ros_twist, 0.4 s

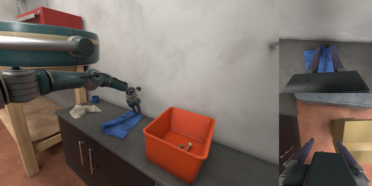R 294 23 118, 0 0 -100, 0 -100 0, 80. L 55 759 32, -7 51 -86, 99 14 0, 31. Camera 508 107 433, -53 79 -31, 82 57 5

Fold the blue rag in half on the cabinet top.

right_twist: {linear: {x: 0.000, y: 0.000, z: 0.000}, angular: {x: 0.00, y: 0.00, z: 0.00}}
right_gripper: {position: 0.080}
left_twist: {linear: {x: -0.008, y: -0.022, z: 0.044}, angular: {x: 0.00, y: -0.01, z: 0.01}}
left_gripper: {position: 0.031}
